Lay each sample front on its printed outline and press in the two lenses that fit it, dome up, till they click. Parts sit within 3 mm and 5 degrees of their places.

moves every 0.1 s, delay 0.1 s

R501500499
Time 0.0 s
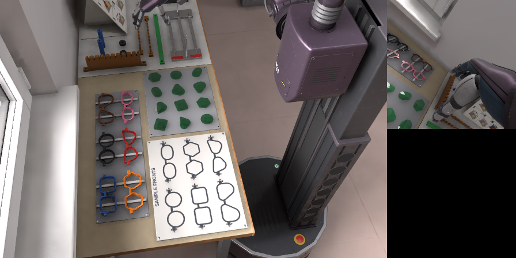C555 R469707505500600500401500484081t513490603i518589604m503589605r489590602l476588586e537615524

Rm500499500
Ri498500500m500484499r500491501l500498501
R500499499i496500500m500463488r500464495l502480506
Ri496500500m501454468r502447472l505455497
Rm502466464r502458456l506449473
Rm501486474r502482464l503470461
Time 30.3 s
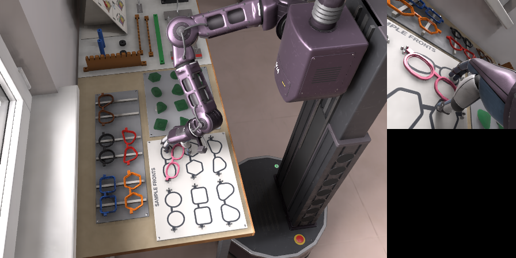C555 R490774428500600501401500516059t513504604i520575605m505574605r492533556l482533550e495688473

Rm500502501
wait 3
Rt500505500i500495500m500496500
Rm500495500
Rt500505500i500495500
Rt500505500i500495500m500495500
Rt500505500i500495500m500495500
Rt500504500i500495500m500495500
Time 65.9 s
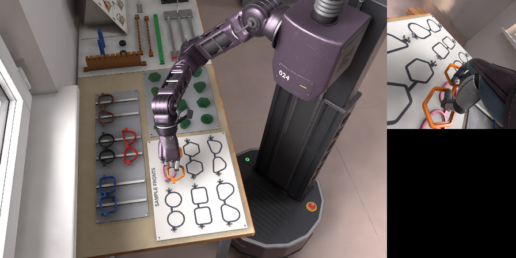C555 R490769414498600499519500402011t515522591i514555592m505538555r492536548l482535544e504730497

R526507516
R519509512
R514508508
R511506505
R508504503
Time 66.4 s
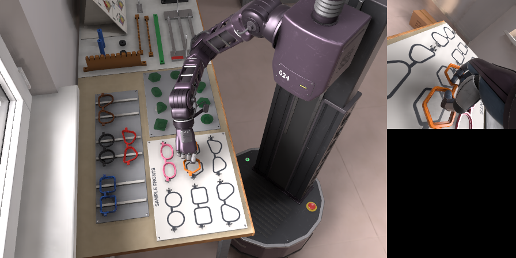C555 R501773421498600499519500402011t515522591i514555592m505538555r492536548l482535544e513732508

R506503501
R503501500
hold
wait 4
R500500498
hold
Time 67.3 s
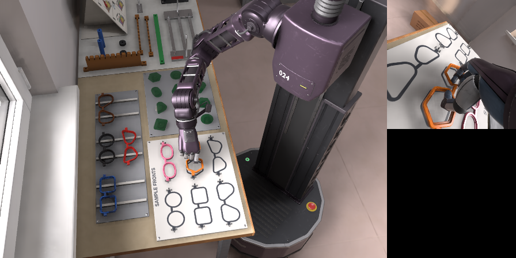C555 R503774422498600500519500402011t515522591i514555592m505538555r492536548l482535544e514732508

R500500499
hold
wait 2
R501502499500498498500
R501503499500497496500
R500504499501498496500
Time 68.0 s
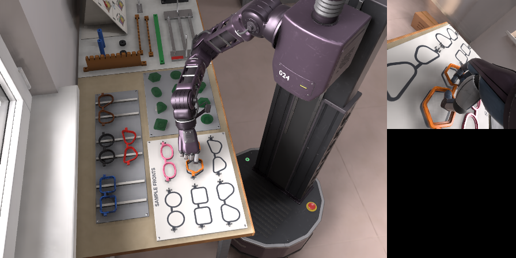C555 R503774422500600499521499402011t515522591i514555592m505538555r492536548l482535544e514732508

R501505499
R501505499
R501505499
R501504499
R501503500
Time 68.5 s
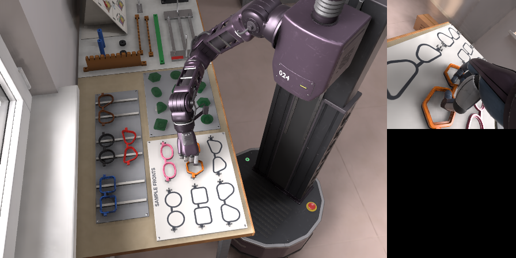C555 R503777421503600500522500402011t515522591i514555592m505538555r492536548l482535544e514732507

R501501500
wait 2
Rt499502499i500497499
Rt500501500i500499500
Rt500498500i500502500
Rt500495500i500505500
Rt499493500i499509500m500499502r500500502l500500501
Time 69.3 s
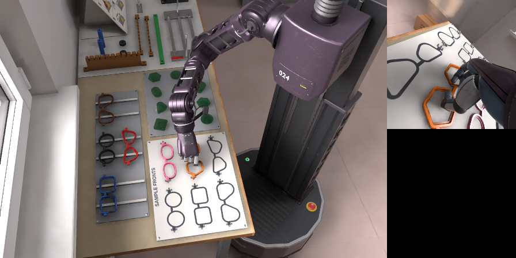C555 R503777422503600500522500402012t515522591i514555592m505538555r492536548l482535544e514732507

Rt499496500i499508499m500499504l500499503
Ri499506499m500500505r500498503
Ri500502499m500500505r500498503l500499504
Ri500499500r500499504
Ri500498500l501499502
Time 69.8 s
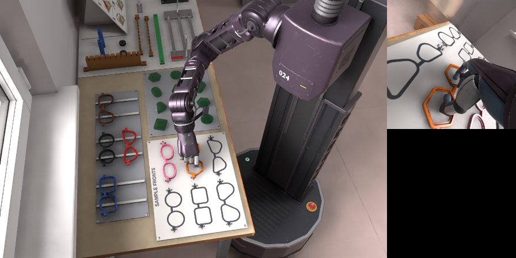C555 R503777422503600500522500402022t514516591i513565591m505537560r492534552l482534547e514732507

Rm500500501r500500502l501499502
Ri500499500
hold
R500499499
R500494499
R498488498
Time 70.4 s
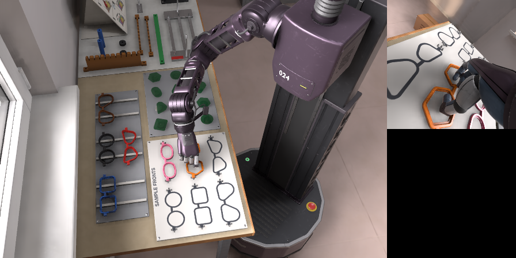C555 R503777422503600500522500402021t514516591i514563591m505537562r492534555l483533550e514732507

R492484495
R484483491
R474487486500500501500
R466490482499501502500
R463494480499501504500
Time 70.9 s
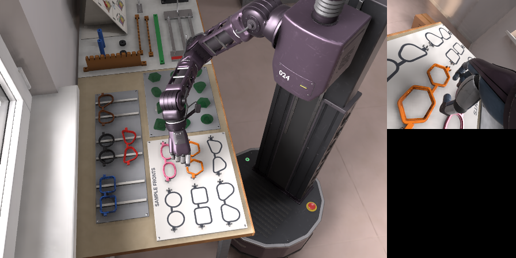C555 R494770417502600500522500402021t514516591i514563591m505537562r492534555l483533550e509731503

R460497480499501505500
R460499480499501506500
R460500479499502506500
R460500478500502507500
R461500478500501507500
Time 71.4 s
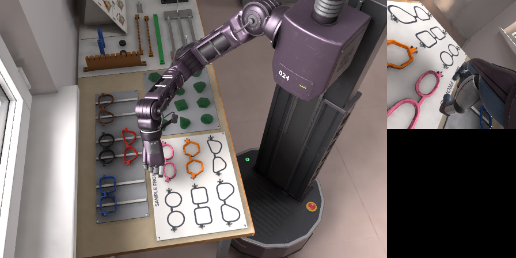C555 R471769405493600499519500402021t514516591i514563591m505537562r492534555l483533550e499730486

R460500479499501507500
R460500481499502506500
R460500480499502506500
R460499480499501506500
R465501481499501506500
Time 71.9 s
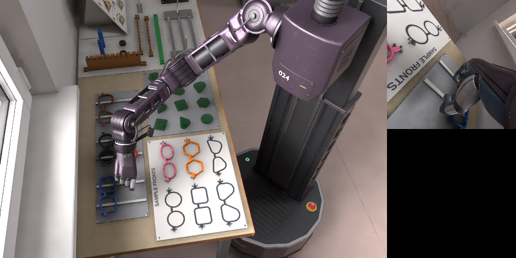C555 R450769394483598497517500402021t514516591i514563591m505537562r492534555l483533550e493725469

R470502483
R476504487500501503500
R482505491
R488505494
R492503496
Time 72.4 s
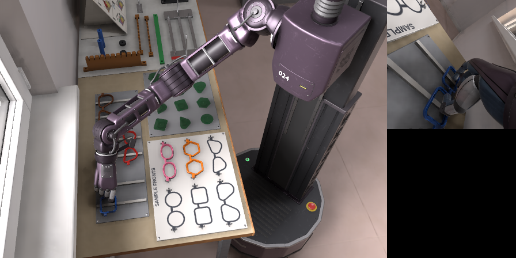C555 R438771388479598497516501401021t514516591i514563591m505537562r492534555l483533550e490718457

R496501498
hold
hold
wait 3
R502499501
hold
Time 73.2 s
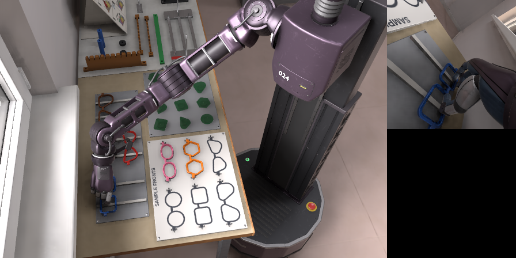C555 R436772387479598497516501401021t514516591i514563591m505537562r492534555l483533550e490716452

hold
hold
R502500500
R502502500
R502504500
R501505499
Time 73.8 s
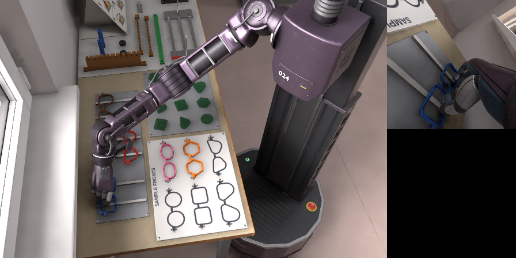C555 R437773387479598497516501401021t514516591i514563591m505537562r492534555l483533550e490716453

R501505499
R501504499
R501502500499500500500
R501501500
hold
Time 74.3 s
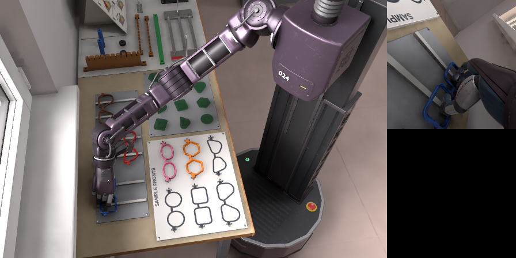C555 R437775387479598497516500401021t514516591i514563591m505537562r492534555l483533550e490716451

hold
hold
R502499500t500505499i500495500
R502500500
Rt500504500i500495500
Ri500495500
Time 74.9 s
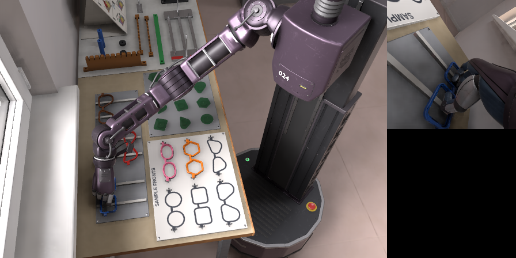C555 R437776387479598496516500401014t514521590i514558591m505537562r492534555l483533550e490716451

Rt500501500i500495500
Rt501502500i501495500
Rt501503500i501495500
Ri500497500
Rt500502499i500498499l500500499
Rt500504498i501496498m500500497r500500498l500500498
hold
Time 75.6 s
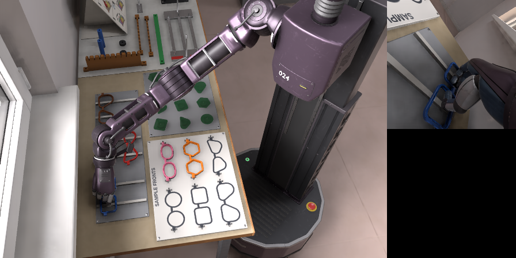C555 R437776387479598496516500401010t514523591i515553592m505537561r492534555l482533549e490716451

Rt500505498i501494498r500500497l500500498
Rm500500497l500500498
hold
Rm500500497r500500498l501500498
hold
hold
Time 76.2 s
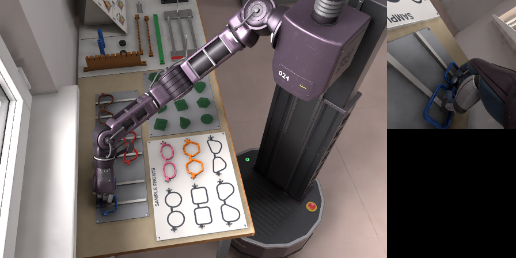C555 R437776387479598496516500401010t514523591i515553592m505537556r492534551l483533546e490716451

R501499500m500501498r500501498l500501499
R501498500
R501496500
R501495500
R501495500i501494497r499501499l500501499
R501495500
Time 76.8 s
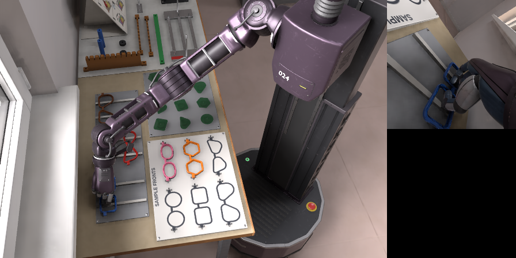C555 R437774387479598496516500401010t514523591i515553592m505538554r492535549l482534544e490716452

hold
hold
R502499500
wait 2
R502496500
R503494499
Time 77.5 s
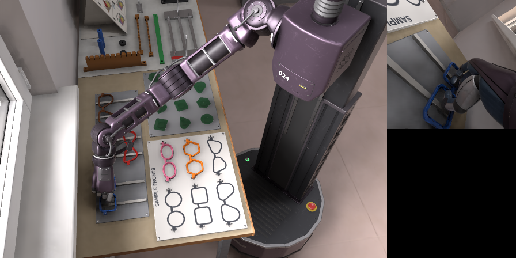C555 R437773387479598496516500401010t514523591i515553592m505538554r491535548l482535544e490716453

R505492499
R507492499
R511493499
R517495498
R525495497
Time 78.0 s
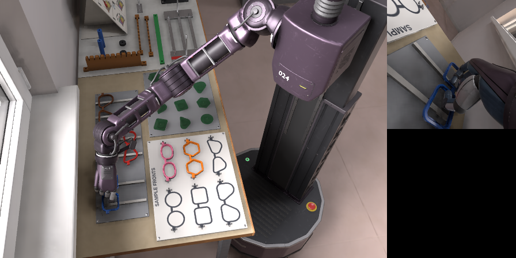C555 R441770386479598496516500401010t514523591i515553592m505538554r491535548l482535544e491719457

R532496496
R539499496500500499500
R545502496500499498500
R549502495500499498500
R550501494500500498500
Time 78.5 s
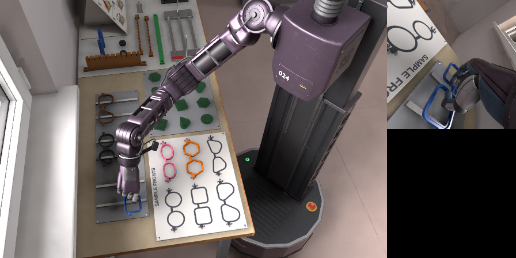C555 R459770385480598497517500401010t514523591i515553592m505538554r491535548l482535544e495726465

R550499494500500498500
R550499495500500498500
R550499494500500498500
R550500493500500498500
R548501493500500498500
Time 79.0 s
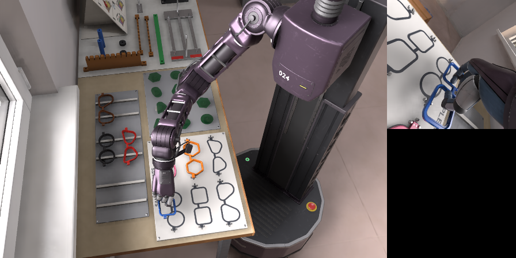C555 R484770382483598496516499401010t514523591i515553592m505538554r491535548l482535544e504735469

R547502494
R538504495500500499500
R531506495
R522506496501499499500
R517506497
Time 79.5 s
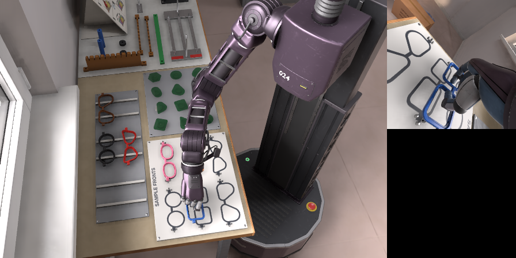C555 R504772380485599497516499401010t514523591i515553592m505538554r491535548l482535544e514741469

R513505498
R510504500
R506502500
hold
hold
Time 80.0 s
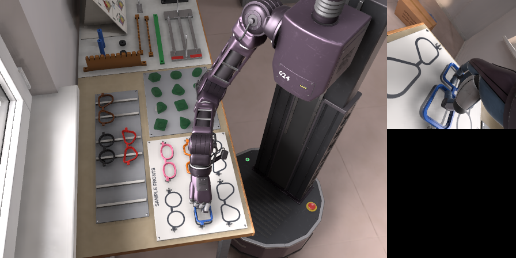C555 R509774380485599497517500401010t514523591i515553592m505538554r491535548l482535544e518742469

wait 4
R500500499
hold
hold
hold
R501500499500501495500
R500501498500502491500
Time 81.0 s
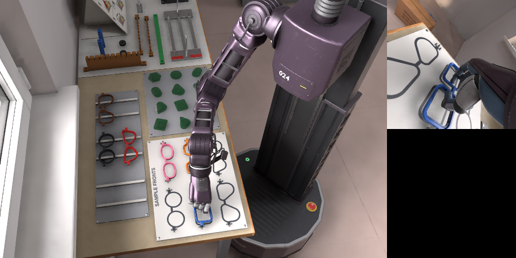C555 R509774380485599497517500401010t514523591i515553592m505538554r491535548l482535544e517742468

R500503498500501493500
R501504499500500497500
R502505499
R501504499
R501504499
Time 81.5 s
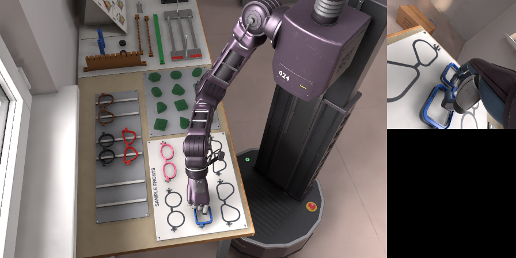C555 R509776379494600498516498401010t514523591i515553592m505538554r491535548l482535544e518742467

R501503500
hold
hold
hold
hold
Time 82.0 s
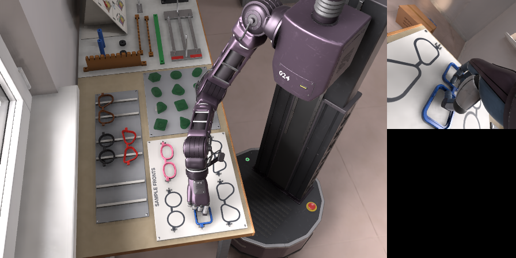C555 R509777379494600498516499401010t514523591i515553592m505538554r491535548l482535544e518742468

Rt500502499i500497499
Rt500499500i500499500
Rt500498500i500502500
Rt500495501i500505500
R501500500t499493500i499510500m500499502r500500502l500500501
Rt499496499i499508499m500499504
Ri499504499m500500505r500499505l501498503
Rm500500505l501498503
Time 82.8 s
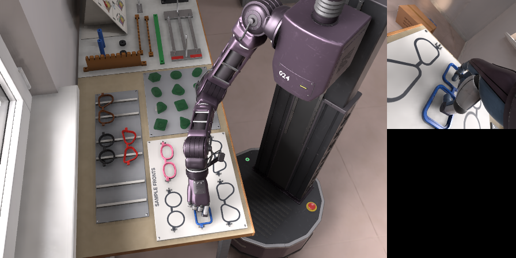C555 R509777379494600498516498401021t513516591i514561592m505537556r491535550l482535545e518743468

Rm500500504r500499504l500499503
Rr500500502
Rr500500502l500500501
Rm500500501l500500501
Rl500500502
R501499499
R500493499
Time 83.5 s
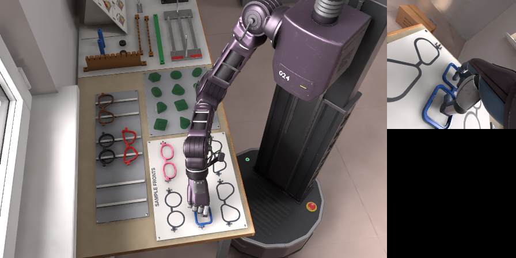C555 R509777379494600498516499401021t513516591i514562591m505537562r492534555l482533550e518742468

R498486501
R492482506
R484483512e485492510
R473488519500500501500
R465494524500500502500
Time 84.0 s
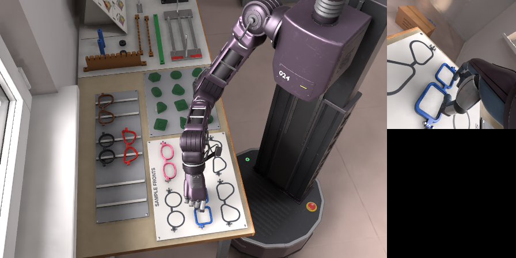C555 R504770382494600497516498401021t513516591i514562591m505537562r492534556l482533550e512740471

R461498526500500502500
R460500527500500502500
R459500527500500503500
R457500528500500504500
R457500528501500503500
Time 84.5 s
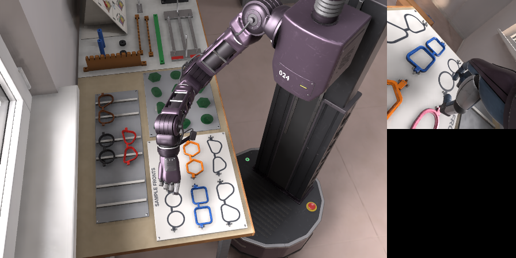C555 R483769396490599497516499401021t513516591i514562591m505537562r492534556l482533550e504734482

R459500528501500503500
R459498527500500503500
R460498526500500504500
R458498527500500504500
R457499528500500503500
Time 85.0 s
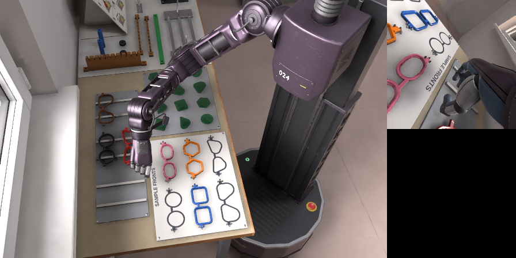C555 R463769408485599497516500401021t513516591i514562591m505537562r492534556l482533550e499728488

R458499528500500503500
R460499527500500503500
R464500524500500503500
R469501521
R476504517501500502500
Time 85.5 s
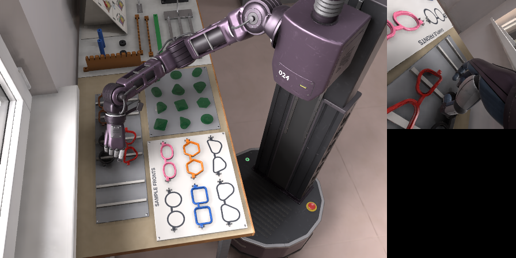C555 R441769422480598496516500401021t513516591i514562591m505537562r492534556l482533550e493722490

R482505514
R488505510
R491504507
R496502503
R499500501
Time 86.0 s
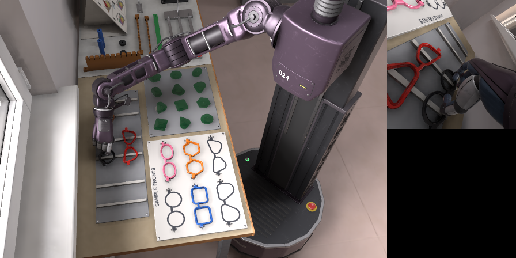C555 R431771429479598497516501401021t513516591i514562591m505537562r492534556l482533550e490719486

hold
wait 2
R501502499
R500504499
R500506500
R501507500499500500500
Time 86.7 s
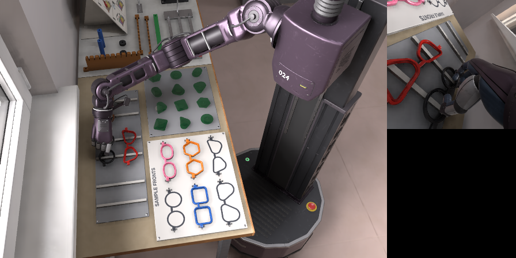C555 R430772429479598497516501401021t513516591i514562591m505537562r492534556l482533550e490719486

R501507500
R501505500
R500503501
R501503501
hold
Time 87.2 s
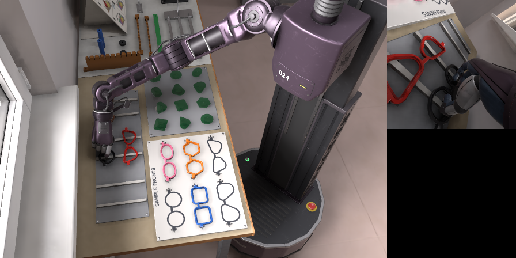C555 R430776429479598496517500401021t513516591i514562591m505537562r492534556l482533550e490720484

hold
hold
Rt501505500i501495500
R501498499
Ri501495500
R501498500t500502500i500495500
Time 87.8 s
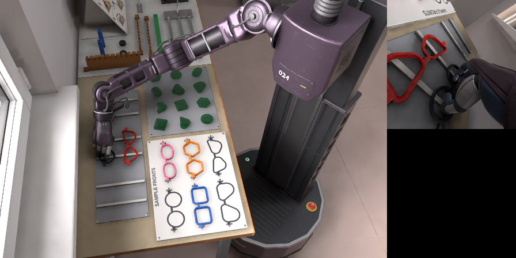C555 R430776429479598496516500401015t514520591i514558591m505537562r492534556l482533550e490720484

Rt500502500i500495500
Rt500502500i500495500
Rt501503500i501495500
Rt500500499i500498499
Rt500503498i501496498m500500498r500500498l501500498
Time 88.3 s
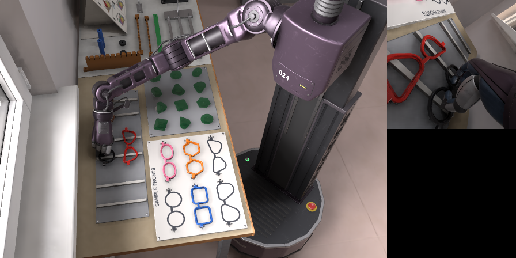C555 R430775429479598496516500401011t514522591i515553592m505537562r492534556l482533550e490720484

Rt500505498i501495498m500500497
Rt500503499i500497499r500500497l501500498
Rm500500497l500500498
Rr500500498
Rt501501499m500500498r500501498
Rl500501499
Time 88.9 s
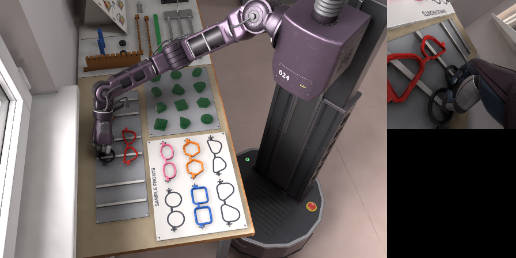C555 R430775429479598496516500401008t514524590i515552592m505537557r492535551l482534546e490720485

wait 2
R501498499t501502499
R501496498l500500499
R501493499t500501499
R502490499t500502499
R504488497
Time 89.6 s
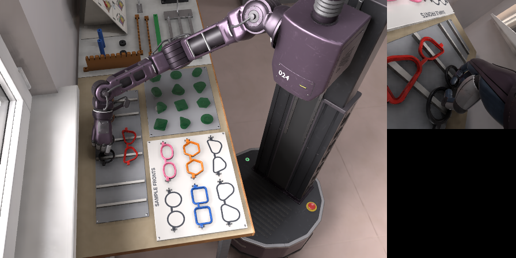C555 R430774429479598496517500401007t515524590i515550591m505537557r492535551l482534545e490719485

R507487493l500500501
R514489486
R522493480i501497499
R530497474
R534499470
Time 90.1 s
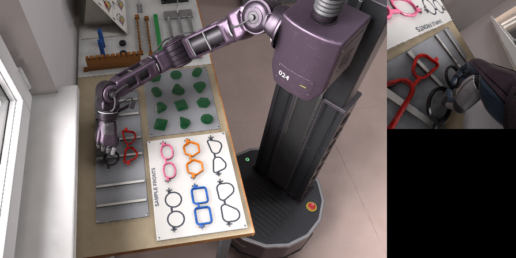C555 R437769423479598497516500401006t515525590i515551592m505537557r492535551l482534546e491720488

R535501466500500499500
R535502464
R535502465
R535501467500501500500
R536500468
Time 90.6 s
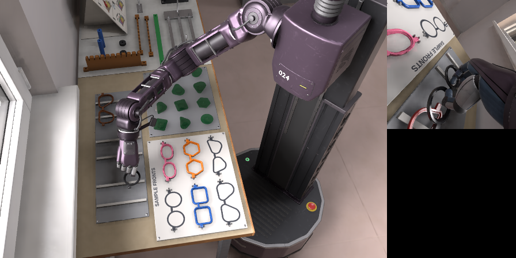C555 R455770406479598497516500401006t515525590i516551592m505537557r492535551l482534546e495726485

R538500468
R537500468500500499500
R536499466
R536498466
R535498467500501500500
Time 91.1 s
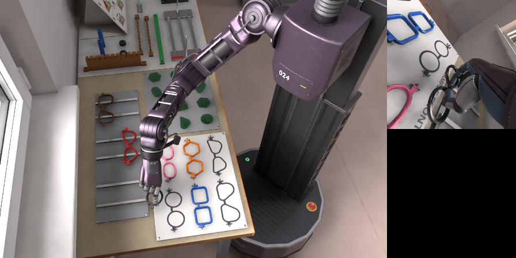C555 R476770387480598497515500401006t515525590i516551592m505537557r492535551l482534546e502733473

R529502473
R522505479
R515508486
R512508490
R510506493
